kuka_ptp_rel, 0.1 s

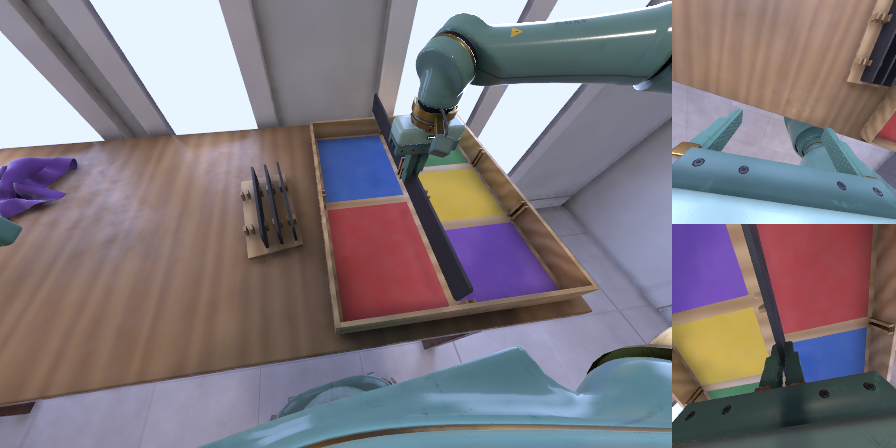R joints 127 51 -115 109 -108 94 -148, 504 -255 117, 0 0 -100, 10 99 0, 6. L joints 15 133 17 124 163 -93 64, 380 313 277, 0 0 -100, 0 -100 0, 110. Torso joints 207. Base. Head -14 55. Camera 196 -17 448, 55 -14 -82, -24 -97 0

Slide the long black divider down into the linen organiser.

R: PTP_REL {A1 0.10, A2 1.36, A3 -0.59, A4 -0.24, A5 -0.36, A6 -0.04, A7 -1.54}
R: GRIP(0.0)
